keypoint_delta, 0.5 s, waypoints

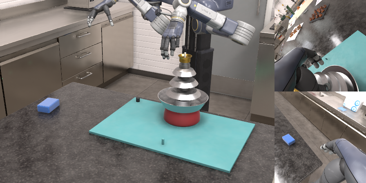R -191 442 1951, 3 91 -42, -100 0 -7, 96, tips 15 -12 123, 21 106 124, 4 106 125, -13 107 122, -28 104 102. L 137 478 1538, 4 99 -10, 46 7 88, 47, tips 15 -15 124, 24 -78 126, 6 -78 125, -10 -40 66, -22 -39 59. Base. Camera 776, 0 39 92, 100 0 0

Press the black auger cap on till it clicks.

R500500500 L434575564488500492492500511t500496500i499503500m500502500r500500500l501500500 B500500500
